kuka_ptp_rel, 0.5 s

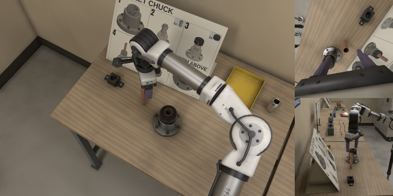R joints 3 111 -92 83 -69 91 126, 672 365 159, 0 -1 -100, 72 69 0, 80. Torso joints 579. Base. Camera 243 94 1040, 39 24 -89, 52 -86 -1

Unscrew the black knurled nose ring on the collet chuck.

PTP_REL {A1 15.06, A2 -0.30, A3 3.40, A4 16.79, A5 -0.30, A6 -2.91, A7 30.43}
